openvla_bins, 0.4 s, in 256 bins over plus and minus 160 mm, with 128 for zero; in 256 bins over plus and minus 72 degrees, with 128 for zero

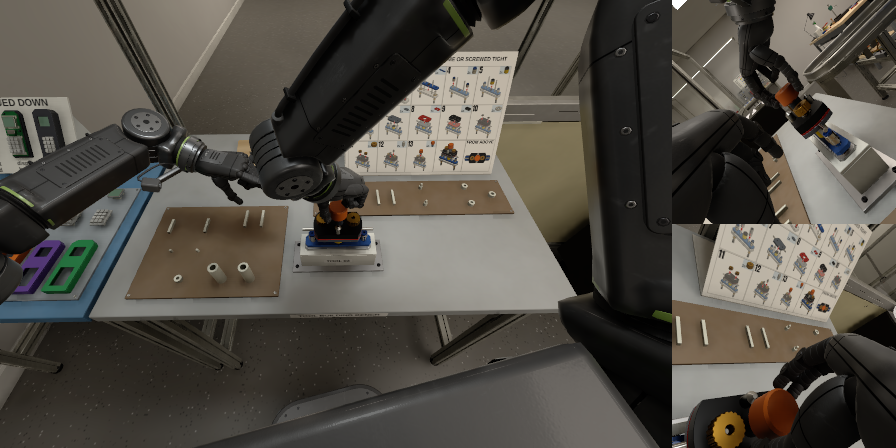R 5 -27 483, 0 60 80, 71 -57 42, 41, tips 13 12 105, 20 66 105, 5 65 105, -8 35 49, -18 34 45. L -165 -54 539, 43 58 69, -89 16 42, 46, tips 12 1 103, 13 -79 103, 5 -36 62, -8 -33 55, -18 -32 50. Base. Head -13 53. Camera 534, 0 -60 -80

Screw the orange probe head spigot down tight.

127 128 128 128 77 62 132 128 129 128 128 128 128 129 128 128 128 128 130 128 128 129 128 128 128 128 128 128 144 128 128 128 128 128 128 128 128 128 128 128 128 128 128 128 128 128 128 128 128
